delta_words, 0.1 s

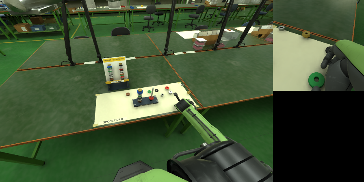R 343 653 446, -13 90 42, 96 0 29, 26, tips 16 18 107, 16 76 108, 7 43 74, -10 40 66. Base. Head -18 48. Camera 663, 0 74 67, 100 0 0

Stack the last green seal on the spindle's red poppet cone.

R left 1 down 7 away 4 ccw 2 close 7t501505500i501495500m500500500r500500500 B500500500 E501499
